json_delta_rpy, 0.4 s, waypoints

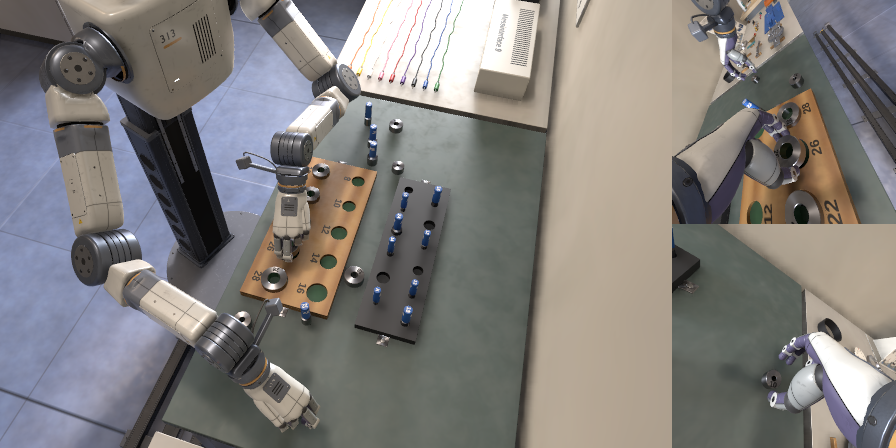R 694 -377 48, 0 0 -100, 100 8 0, 52, tips 15 14 124, 23 81 126, 6 80 125, -10 40 67, -21 39 60. L 456 -112 50, 0 0 -100, -56 83 0, 46, tips 15 -16 124, 24 -77 125, 6 -77 125, -10 -43 56, -22 -42 51. Camera 921 -539 1009, -35 46 -82, 80 61 0

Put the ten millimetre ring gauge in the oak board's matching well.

{"right": {"position": {"x": -0.8, "y": -0.3, "z": -13.5}, "grip": 0.52, "thumb": {"thumb_x": 0.0, "thumb_y": 2.0, "thumb_z": 0.0}, "index": {"index_x": 0.0, "index_y": -1.0, "index_z": 0.0}, "middle": {"middle_x": 0.0, "middle_y": -1.0, "middle_z": 0.0}, "ring": {"ring_x": 0.0, "ring_y": 0.0, "ring_z": -1.0}, "little": {"little_x": 0.2, "little_y": 0.0, "little_z": 0.1}}, "left": {"position": {"x": -1.3, "y": 0.5, "z": -4.5}, "rotation": {"roll": 5.0, "pitch": 3.9, "yaw": 0.1}, "grip": 0.32, "thumb": {"thumb_x": 0.8, "thumb_y": -20.0, "thumb_z": -3.7}, "index": {"index_x": -1.3, "index_y": 9.6, "index_z": -1.0}, "middle": {"middle_x": 0.0, "middle_y": 9.8, "middle_z": -2.4}, "ring": {"ring_x": -0.1, "ring_y": -0.3, "ring_z": -0.3}, "little": {"little_x": 0.7, "little_y": 0.9, "little_z": 0.8}}}
